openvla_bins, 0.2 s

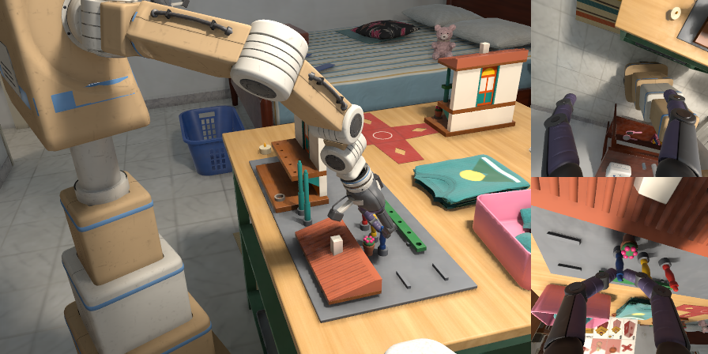R 245 111 1042, 44 68 58, -46 -39 80, 7, tips 0 -11 145, 0 12 146. L -295 -390 1506, 7 88 47, 56 36 -75, 126, tips 0 75 146, 0 -74 147. Base. Camera 1457, -7 -88 -47

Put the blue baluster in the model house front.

128 124 126 128 128 128 0 128 128 128 128 128 128 128 128 128 128 128 128 255 128 128 128 128 128 128 128 128 128
